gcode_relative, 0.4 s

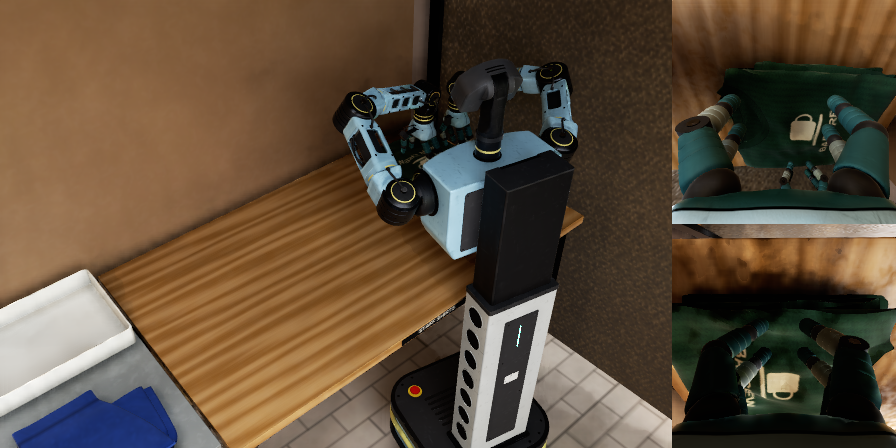R 541 -247 93, 0 -1 -100, -97 -23 0, 31, tips 19 -23 131, 19 24 131, -19 23 131, -19 -23 132. L 443 -50 166, 6 1 -100, 97 23 7, 90, tips 19 53 131, 19 -53 131, -19 -53 131, -19 54 131. Base. Camera -1074 893 1364, 71 -30 -64, -43 -90 -4

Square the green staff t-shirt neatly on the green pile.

T1 G91 G1 X-42.6 Y-7.8 Z2.2 A0.6 B-1.7 C0.0 S31.1
T1 M100 (thumb) -1.1 0.2 0.1
T1 M100 (index) 0.0 0.3 -0.4
T1 M100 (middle) 0.0 0.3 -0.2
T2 G91 G1 X0.0 Y0.0 Z0.0 A0.0 B0.0 C0.0 S89.8
